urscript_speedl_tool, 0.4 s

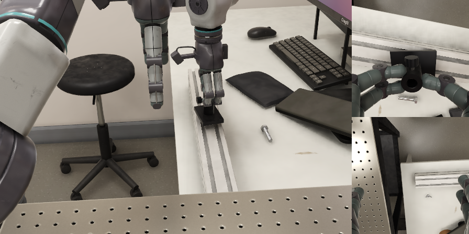R -40 284 636, 0 100 0, -4 0 100, 126, tips 0 -75 146, 12 74 147, -12 74 147. L 56 500 960, 0 100 -1, -16 1 99, 16, tips 0 21 129, 12 -13 131, -12 -13 131. Camera 615, -2 49 87, 100 4 0

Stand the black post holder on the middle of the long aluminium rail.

speedl(in_tool([0.000, 0.000, 0.000, 0.00, 0.00, 0.00]), a=5) # right
rq_move(0) # right
set_thumb([0.000, 0.000, 0.000]) # right
set_index([0.000, 0.000, 0.000]) # right
set_middle([0.000, 0.000, 0.000]) # right
speedl(in_tool([-0.004, 0.002, 0.027, 0.11, -0.02, 0.02]), a=5) # left
rq_move(251) # left
set_thumb([0.000, 0.000, 0.000]) # left
set_index([0.000, 0.000, 0.000]) # left
set_middle([0.000, 0.000, 0.000]) # left
